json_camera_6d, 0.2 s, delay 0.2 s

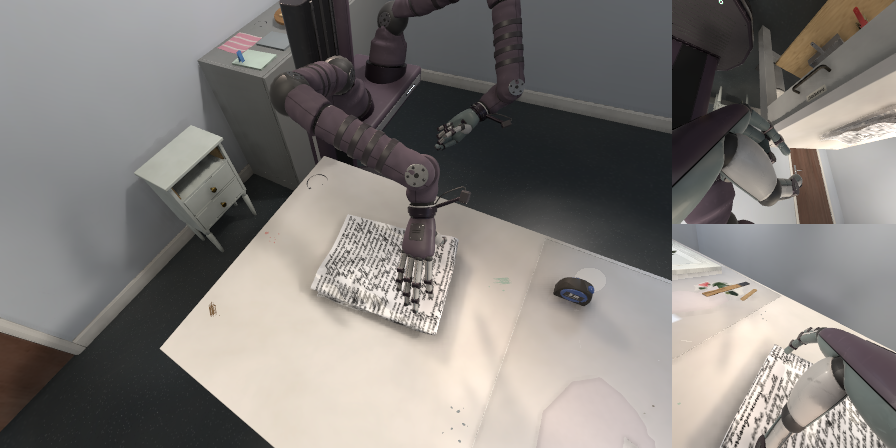R 248 111 811, 39 65 65, -40 76 -52, 114, tips 18 -43 127, 21 115 139, 4 171 116, -18 161 111, -41 136 96. L 338 -264 1038, -78 43 -46, 27 -42 -86, 16, tips 15 -19 139, 15 -65 141, 6 -35 80, -9 -32 70, -22 -32 62. Camera 1754, -13 -57 -81
{"right": {"position": [0.248, 0.111, 0.811], "rotation": [0.827, 0.060, -0.559, -0.404, 0.755, -0.517], "gripper": 0.114, "thumb": [0.018, -0.043, 0.127], "index": [0.021, 0.115, 0.139], "middle": [0.004, 0.171, 0.116], "ring": [-0.018, 0.161, 0.111], "little": [-0.041, 0.136, 0.096]}, "left": {"position": [0.338, -0.264, 1.038], "rotation": [0.561, 0.800, -0.212, 0.274, -0.422, -0.864], "gripper": 0.016, "thumb": [0.015, -0.019, 0.139], "index": [0.015, -0.065, 0.141], "middle": [0.006, -0.035, 0.080], "ring": [-0.009, -0.032, 0.070], "little": [-0.022, -0.032, 0.062]}}

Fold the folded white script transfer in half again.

{"right": {"position": [0.247, 0.123, 0.810], "rotation": [0.827, 0.059, -0.559, -0.403, 0.755, -0.517], "gripper": 0.114, "thumb": [0.017, -0.043, 0.127], "index": [0.022, 0.115, 0.139], "middle": [0.004, 0.171, 0.116], "ring": [-0.018, 0.161, 0.111], "little": [-0.041, 0.136, 0.096]}, "left": {"position": [0.339, -0.264, 1.038], "rotation": [0.561, 0.800, -0.212, 0.275, -0.422, -0.864], "gripper": 0.016, "thumb": [0.014, -0.020, 0.140], "index": [0.015, -0.065, 0.141], "middle": [0.006, -0.035, 0.080], "ring": [-0.009, -0.032, 0.070], "little": [-0.022, -0.033, 0.062]}}
